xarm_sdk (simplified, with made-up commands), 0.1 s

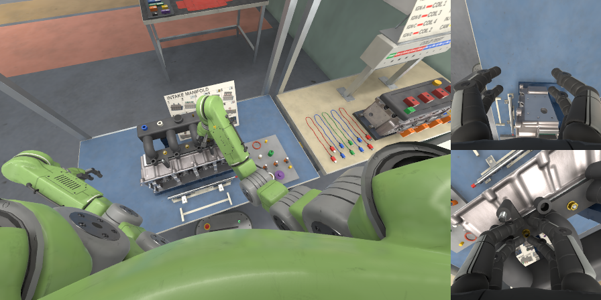R 485 20 257, 9 12 -99, 32 94 14, 4, tips 18 -10 147, 18 10 147, -18 9 147, -18 -10 146. L 335 518 237, 0 -1 -100, 98 18 0, 84, tips 18 50 146, 18 -50 147, -18 -50 147, -18 50 147. Base. Camera 95 -7 917, 45 -7 -89, -14 -99 0
right.set_servo_cartesian([484.6, 20.1, 257.5, 171.8, 2.7, 161.0])
right.set_gripper_position(24)
right.move_thumb(18.0, -9.8, 146.8)
right.move_index(18.4, 9.7, 146.5)
right.move_middle(-18.4, 9.4, 146.5)
right.move_ring(-18.4, -9.6, 146.3)
left.set_servo_cartesian([334.9, 517.6, 236.8, -180.0, 0.3, 100.6])
left.set_gripper_position(565)
left.move_thumb(18.4, 50.2, 146.3)
left.move_index(18.4, -49.7, 146.9)
left.move_middle(-18.4, -49.8, 146.9)
left.move_ring(-18.4, 50.4, 146.7)
base.move(0.0, 0.0, 0.0)

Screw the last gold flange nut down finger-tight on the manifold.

right.set_servo_cartesian([484.6, 20.3, 277.7, 171.8, 2.6, 161.0])
right.move_index(18.4, 10.0, 146.3)
right.move_middle(-18.4, 9.3, 146.2)
right.move_ring(-18.4, -9.4, 146.1)
left.set_servo_cartesian([334.9, 517.5, 236.9, -180.0, 0.3, 100.6])
left.set_gripper_position(569)
left.move_thumb(18.4, 50.0, 146.3)
left.move_index(18.4, -50.0, 146.9)
left.move_middle(-18.4, -50.1, 146.9)
left.move_ring(-18.4, 50.5, 146.7)
